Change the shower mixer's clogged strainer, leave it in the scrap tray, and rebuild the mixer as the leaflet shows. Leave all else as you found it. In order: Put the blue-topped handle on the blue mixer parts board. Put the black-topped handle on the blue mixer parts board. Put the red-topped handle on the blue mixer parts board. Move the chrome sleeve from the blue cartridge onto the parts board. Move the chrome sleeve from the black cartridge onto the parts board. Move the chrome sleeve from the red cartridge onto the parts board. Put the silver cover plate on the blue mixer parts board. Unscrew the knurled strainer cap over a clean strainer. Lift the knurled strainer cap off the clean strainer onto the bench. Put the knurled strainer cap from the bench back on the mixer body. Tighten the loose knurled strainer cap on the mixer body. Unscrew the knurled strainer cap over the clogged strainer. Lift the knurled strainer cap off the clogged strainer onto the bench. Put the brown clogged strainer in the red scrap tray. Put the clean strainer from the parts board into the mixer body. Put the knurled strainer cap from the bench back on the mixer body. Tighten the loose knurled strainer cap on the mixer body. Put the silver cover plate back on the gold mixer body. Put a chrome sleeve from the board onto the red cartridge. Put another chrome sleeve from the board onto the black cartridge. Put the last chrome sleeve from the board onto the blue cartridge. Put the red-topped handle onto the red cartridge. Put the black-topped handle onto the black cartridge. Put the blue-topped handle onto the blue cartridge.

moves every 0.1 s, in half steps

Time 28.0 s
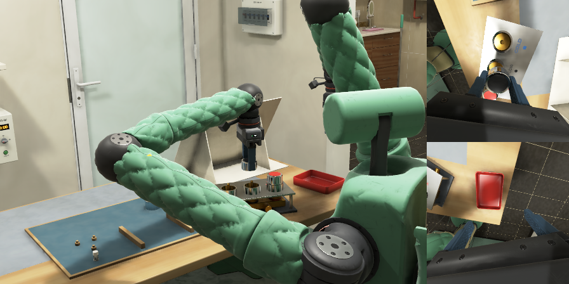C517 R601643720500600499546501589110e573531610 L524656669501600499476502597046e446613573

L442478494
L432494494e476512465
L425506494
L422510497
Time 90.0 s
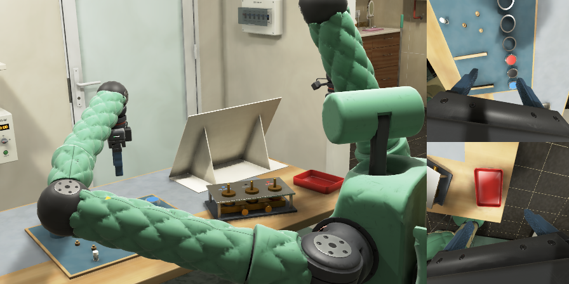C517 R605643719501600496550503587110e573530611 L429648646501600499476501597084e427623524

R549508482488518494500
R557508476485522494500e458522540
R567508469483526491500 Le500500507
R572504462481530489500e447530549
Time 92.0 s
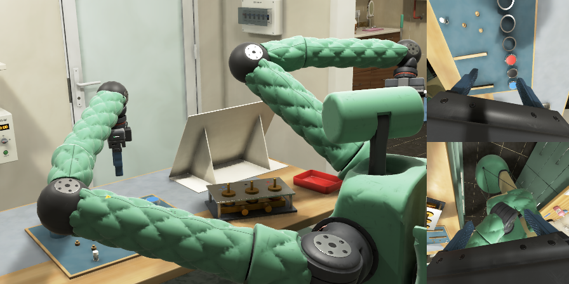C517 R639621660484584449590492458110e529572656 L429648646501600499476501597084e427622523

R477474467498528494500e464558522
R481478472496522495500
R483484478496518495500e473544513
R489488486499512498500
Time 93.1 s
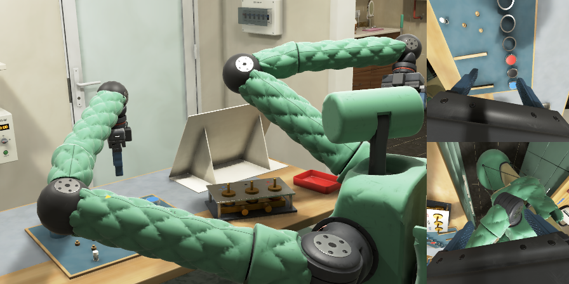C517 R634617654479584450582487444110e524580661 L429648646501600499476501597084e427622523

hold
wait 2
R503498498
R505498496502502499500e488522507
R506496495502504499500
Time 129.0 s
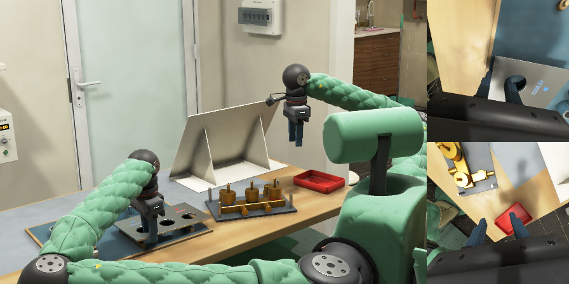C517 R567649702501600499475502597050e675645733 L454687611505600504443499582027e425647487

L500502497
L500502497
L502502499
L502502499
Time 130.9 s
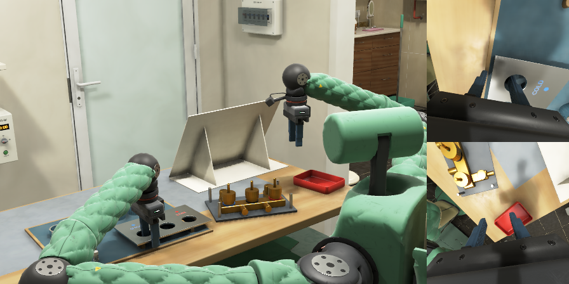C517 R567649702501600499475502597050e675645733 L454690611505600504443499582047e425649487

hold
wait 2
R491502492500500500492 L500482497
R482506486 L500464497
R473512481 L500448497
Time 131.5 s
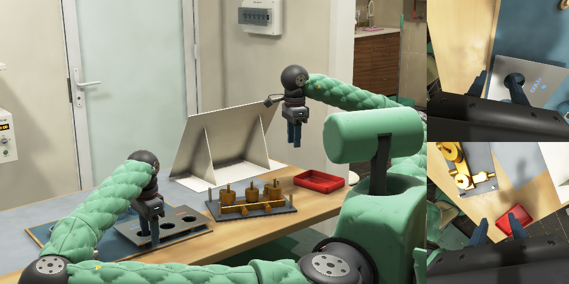C517 R565650701501600499475502597042e674645733 L454687611505600504443499582047e425648487

R466516476 L496438495500500500488
R458518472 L487428490500504500500
R452520471 L471428482500510503500
R448524469 L450444468497518502500e505484481
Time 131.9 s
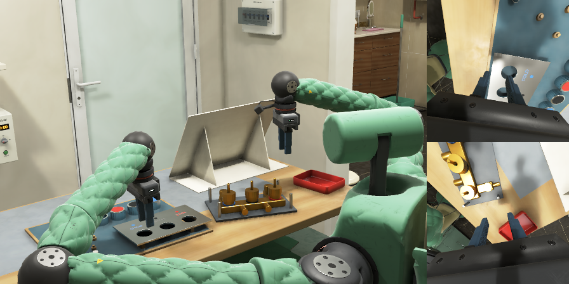C517 R556654696501600499475502597042e666641735 L451673610504600504446499584035e426642486

R448528469 L433466458497522502500
R451536469 L422482451497526502500
R457546473e458490507 L421492450497526502500
R467552480 L426496453497524502500e506514465
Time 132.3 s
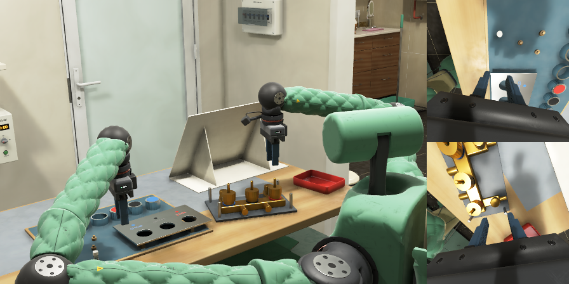C517 R546662690502600499475502597042e657638737 L436669601503600501462500592035e427643478

R478558484 L429498454498522504500
R490558490 L440504461498518504500
R498558497 L449514466497514502500
R499552498 L467522477498508501500
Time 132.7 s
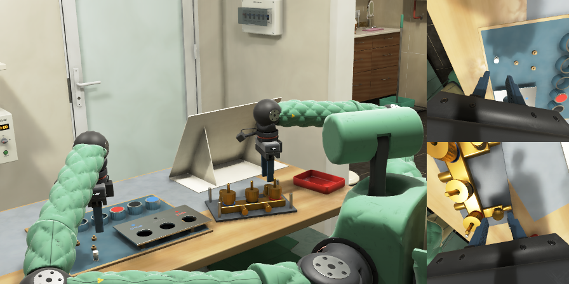C517 R543675689501600499475502597042e655641738 L422670593502600499475502597035e429646471

R499544498 L482526486
R500534497 L495518494
R503526498 L500506497
R503514498
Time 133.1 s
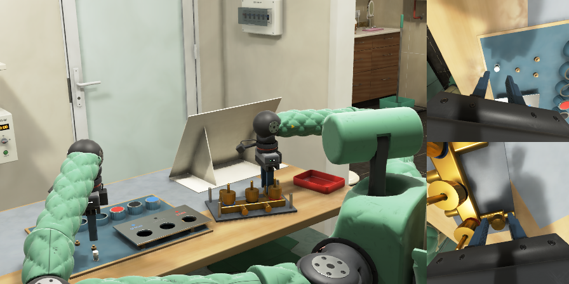C517 R542684688501600499475502597042e655644739 L420674591502600499476501597035e429648469

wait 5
L502498499
hold
hold
hold
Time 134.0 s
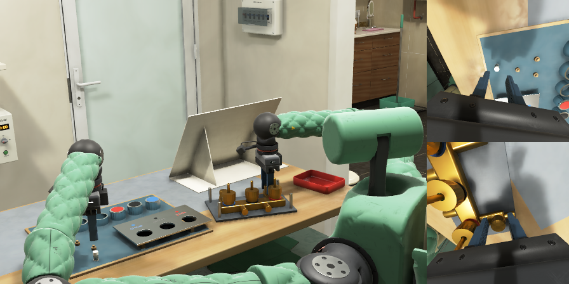C517 R542684688501600499475502597042e656644739 L420674591501600499476501597035e429648469

R506496498
R510496500500500500460
R508496501500500500460
R504496499500500500462
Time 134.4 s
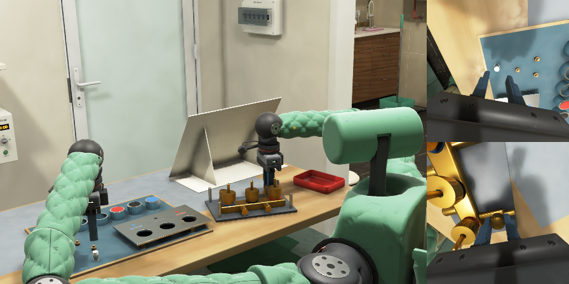C517 R544684689501600498475502597027e657645739 L420674591501600499476501597035e429648469

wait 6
R502494499
hold
R502492499
hold
R503490498
hold
R503488498
R503486498
R503484498
R502496496
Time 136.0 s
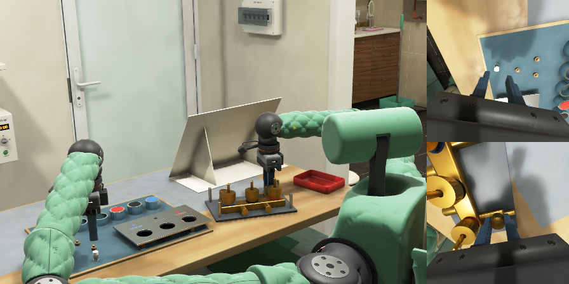C517 R544684689501600498475502597027e657645739 L420674591501600499476502597035e429648469

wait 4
R503496498
R503496498500500500504
hold
R502496499
hold
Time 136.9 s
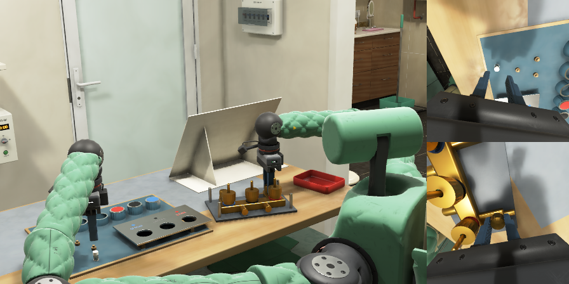C517 R544684689501600498475502597027e657645739 L420674591501600499476501597035e429648469

hold
hold
R500496497
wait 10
R500496497500496500500
R500496497500484500500
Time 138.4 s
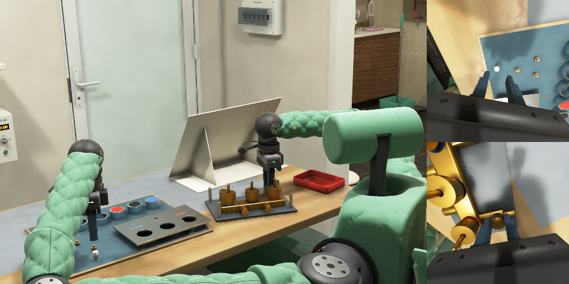C517 R544684689501600498473502596027e657645739 L420674591501600499476501597035e429648469

R500496497500474500500
R502496499500468500500
R502496499500466500500
R502496499500466500500
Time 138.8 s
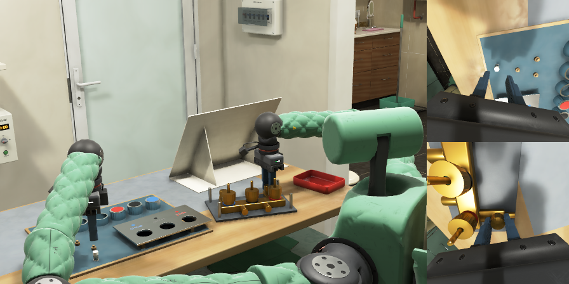C517 R543684689501600499452502588027e657646739 L420674591501600499476501597035e429648469

R500496497500468500500
R500496497501468502500
R500496497501468502500
R500496497500468500500
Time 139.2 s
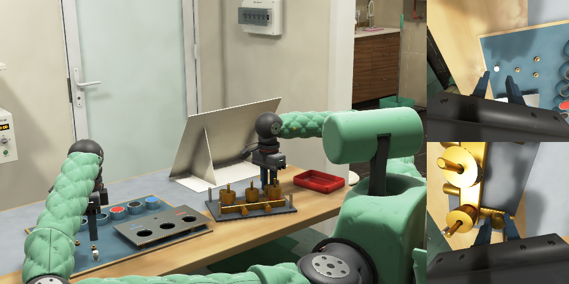C517 R543684689501600499434501575027e656647739 L420674591501600499476502597035e429648469

R500496497500468500500
R500496497500468500500
R500496497500466500500
R500496497500466500500
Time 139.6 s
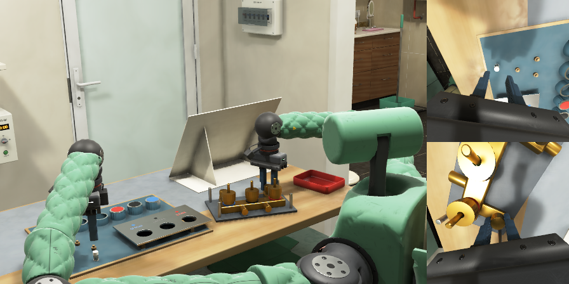C517 R543684689501600500418501557027e656648739 L420674591501600499476501597035e429648469

R500496497500468500500
R500496497500468500500
R500496497500468500500
R500496497500468500500
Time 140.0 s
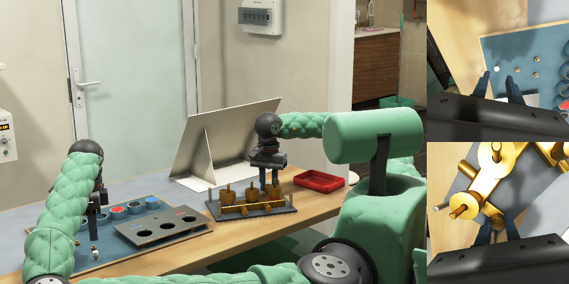C517 R543684689502600500407501537027e656648739 L420674591501600499476501597035e429648469

R500496497500472500500
R502496499500484500500
hold
hold
hold
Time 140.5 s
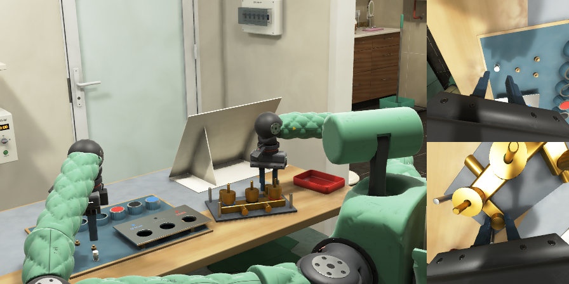C517 R542684689502600500404501527027e656649740 L420674591501600499476501597035e429648469

R500496497501492502500
R500496497501466502500
R500496497500442500500
R500496497500432500500
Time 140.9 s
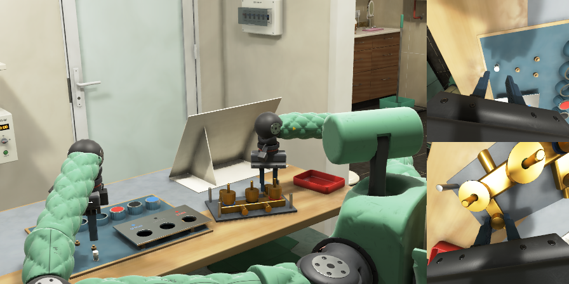C517 R542684689501600501400501499027e655650740 L420674591501600499476501597035e429648469

R500496497500428500500
R500496497500428500500
R500496497501428502500
R500496497501430502500
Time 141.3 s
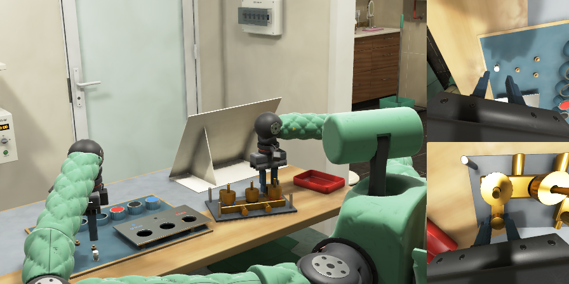C517 R541684689501600501414501450027e655651740 L420674591501600499476501597035e429648469

R500496497500430500500
R500496497500430500500
R500496497500430500500
R502496499500428500500
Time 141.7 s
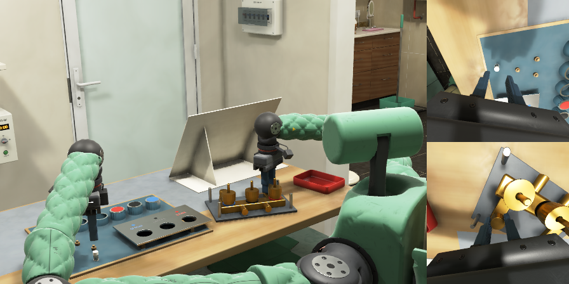C517 R541684688500600501449501414027e654653741 L420674591501600499476501597035e429648469

R502496499500430500500
R502496499500430500500
R500496497500430500500
R500496497500440500500
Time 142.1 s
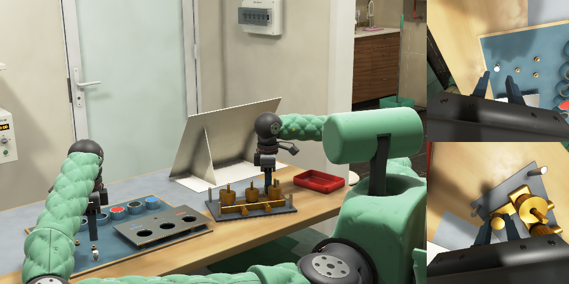C517 R541684688499600501497501400027e653655741 L420674591501600499476501597035e429648469

R500496497500464500500
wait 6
R502494499
hold
R500498497
hold
hold
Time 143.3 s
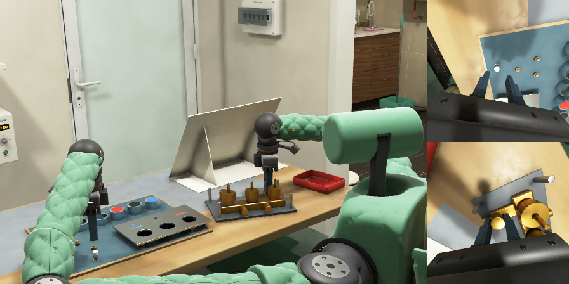C517 R541684688499600501507501400027e653655741 L420674591501600499476501597035e429648469

hold
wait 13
R500498497500500500515
hold
hold
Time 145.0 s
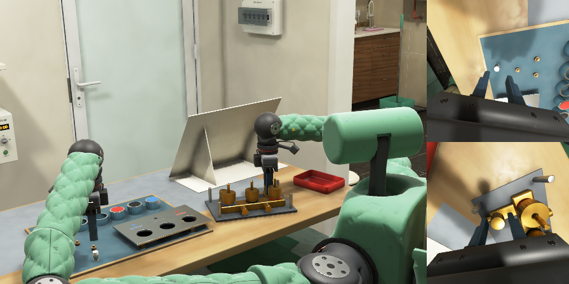C517 R541684687499600501507501400042e653655741 L420674591501600499476501597035e429648469

R502496499
hold
hold
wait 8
R500498497500514500500
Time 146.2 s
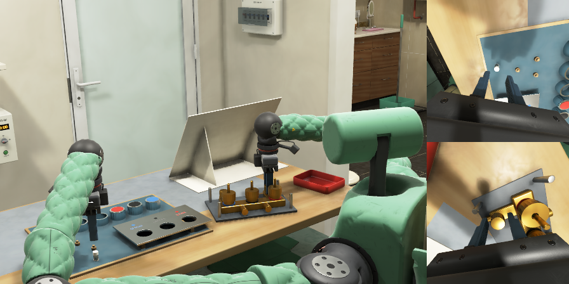C517 R541684688499600501507501400042e653655741 L420674591501600499476501597035e429648469

R500498497500538500500
R500496497500558500500
R502496499500564500500
R503496498500564500500
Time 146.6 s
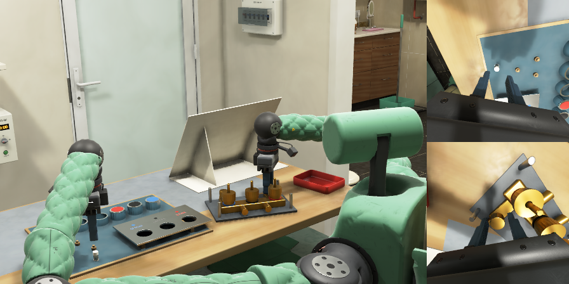C517 R541684688500600501466501406042e653655741 L420674591501600499476501597035e429648469

R503498498500564500500
R502498499500562500500
R500498497500564500500
R500496497500564500500
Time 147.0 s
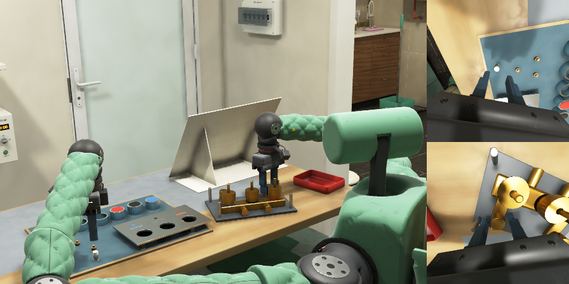C517 R541684688500600501428501431042e653656741 L420674591501600499476501597035e429648469

R500496497500564500500
R502496499500564500500
R502498499500564500500
R502498499500562500500
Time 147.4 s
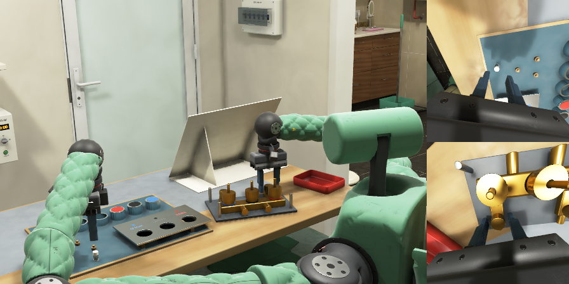C517 R542684689501600501405501470042e653656741 L420674591501600499476501597035e429648469

R500498497500564500500
R500496497500564500500
R500496497500562500500
R502496499500564500500
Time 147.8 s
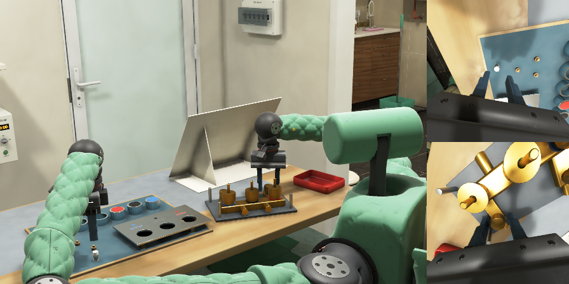C517 R542684689501600500401501516042e653656741 L420674591501600499476501597035e429648469

R502498499500564500500
R500498497500564500500
R500498497500564500500
R500496497500564500500
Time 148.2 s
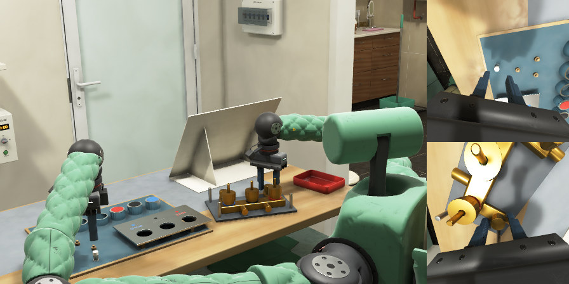C517 R543684689501600499419502559042e653656741 L420674591501600499476501597035e429648469

R500496497500564500500
R500496497500562500500
R502498499500564500500
R502498499500564500500
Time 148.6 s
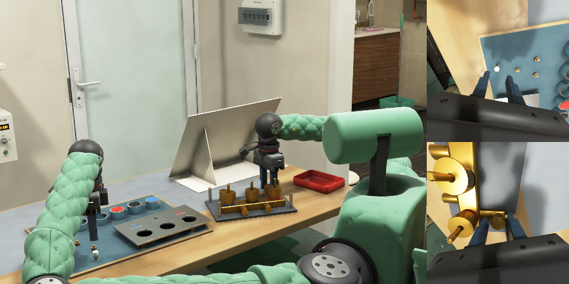C517 R543684689501600498454502589042e654656741 L420674591501600499476501597035e429648469

R500498497500564500500
R500496497502564499500
R500496497502550499500
R502496499500526500500
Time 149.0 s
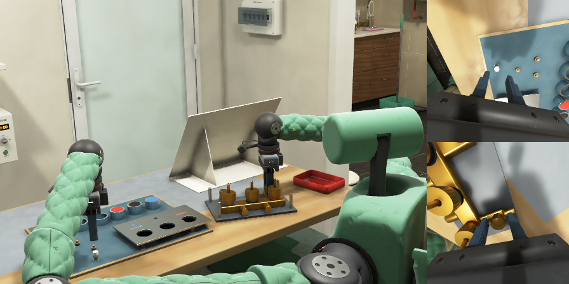C517 R543684688501600499492502600042e653656741 L420674591501600499476501597035e429648469

hold
hold
hold
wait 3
R500502497500500500493
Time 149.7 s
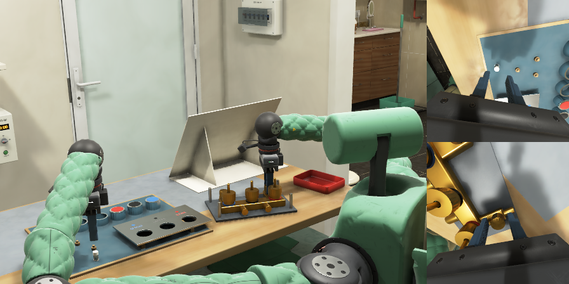C517 R544684688501600498493502600042e653656741 L420674591501600499476501597035e429648469

R500506497499500498500
R500496497500500500500
R500490500501500502493
hold
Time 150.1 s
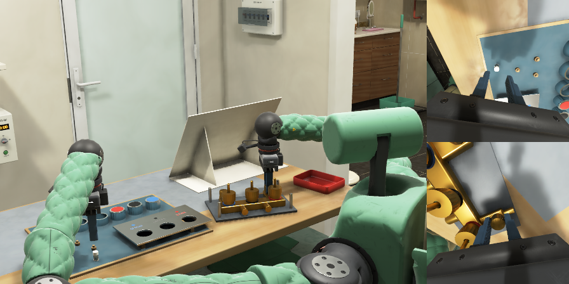C517 R543684688500600498493502600029e653656741 L420674591501600499476501597035e429648469

R502498499500500500493
hold
hold
R500498497
R500498497500500500493
R500498497500500500504
hold
hold
hold
R502496499
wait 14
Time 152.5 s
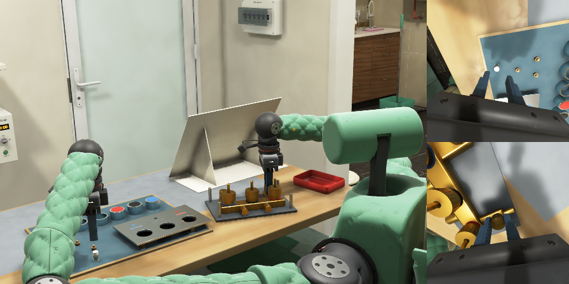C517 R543684688501600498493502600027e653656741 L420674591501600499476501597035e429648469

R500496497500482500500
R500496497500450500500
R500496497500426500500
R502496499500418500500
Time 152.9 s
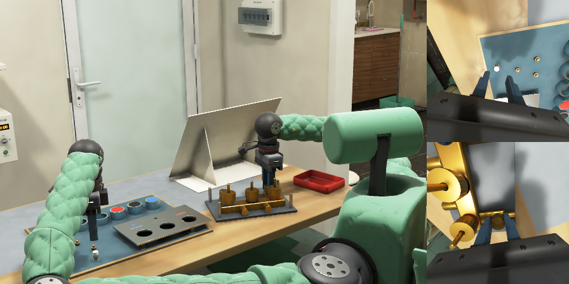C517 R543684689501600499456502590027e653657741 L420674591501600499476501597035e429648469

R502496499500418500500
R502496499501418502500
R500496497501418502500
R500496497500418500500
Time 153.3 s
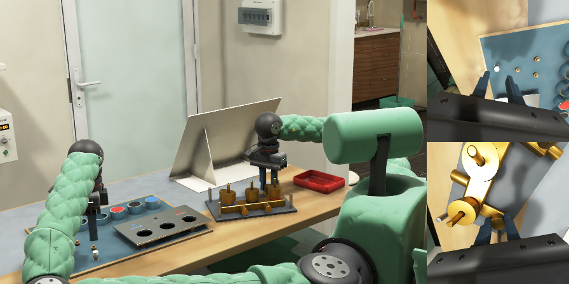C517 R543684689501600499414502550027e652659741 L420674591501600499476501597035e429648469

R500496497500416500500
R503496498500416500500
R503496498500418500500
R503496498500418500500
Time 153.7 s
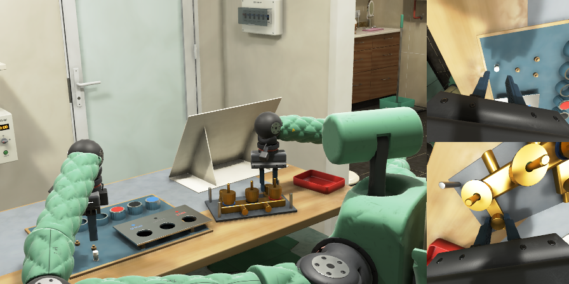C517 R542684689501600500400502492027e651661742 L420674591501600499476501597035e429648469

R500496497501416502500
R500496497501418502500
R500496497500418500500
R500496497500418500500
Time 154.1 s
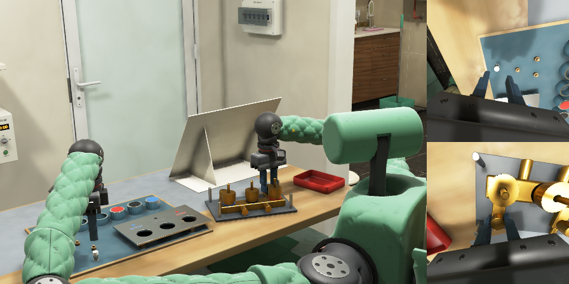C517 R542684689501600501422501437027e650663742 L420674591501600499476501597035e429648469

R502496499500418500500
R502496499500418500500
R502496499500418500500
R500496497500418500500
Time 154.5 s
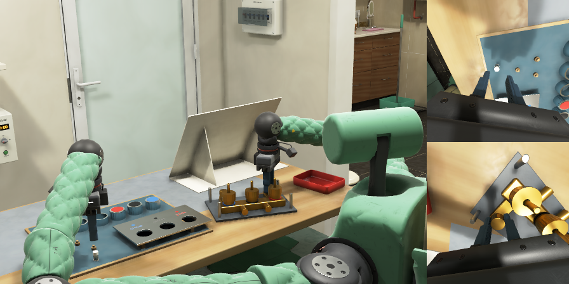C517 R541684688500600501471501404027e650665742 L420674591501600499476501597035e429648469

R500496497500418500500
R500496497500436500500
R500496497500468500500
hold
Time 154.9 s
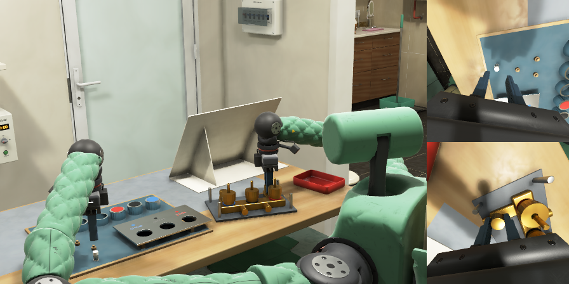C517 R541684688499600501507501400027e649666742 L420674591501600499476501597035e429648469

hold
hold
hold
hold
R502494499
hold
R500498497
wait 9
R502498499
hold
hold
hold
hold
hold
hold
R502498499500500500515
hold
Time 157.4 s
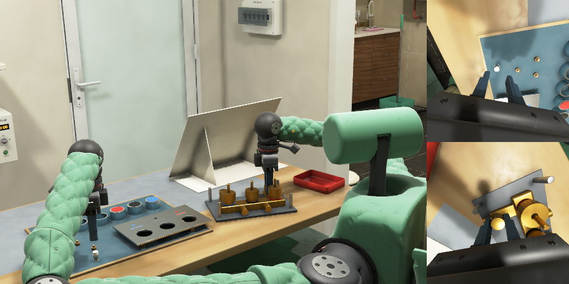C517 R541684688499600501507501400027e649666742 L420674591501600499476501597035e429648469

hold
hold
hold
R500496497
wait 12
R500496497
hold
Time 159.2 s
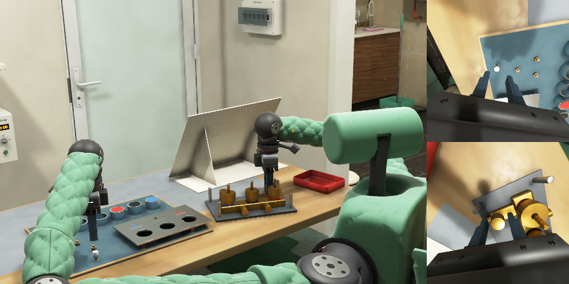C517 R541684688499600501507501400042e649666742 L420674591501600499476501597035e429648469

hold
hold
R503496498500514500500
R503496498500538500500
R502496499500556500500
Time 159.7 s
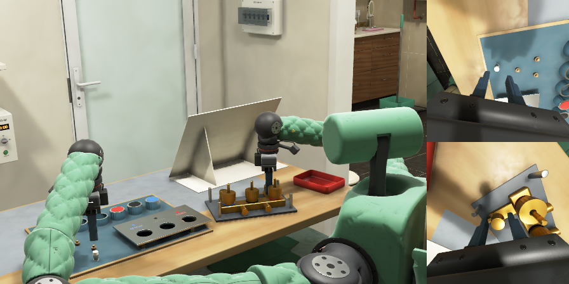C517 R542684688500600501489501401042e649666742 L420674591501600499476501597035e429648469

R500498497500564500500
R500498497500564500500
R500496497500566500500
R500496500500564500500
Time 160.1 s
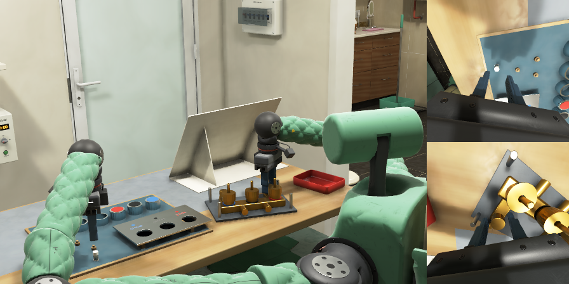C517 R541684688500600501446501416042e649666742 L420674591501600499476501597035e429648469

R502496499500564500500
R500498497500564500500
R500498497500564500500
R500496497500564500500
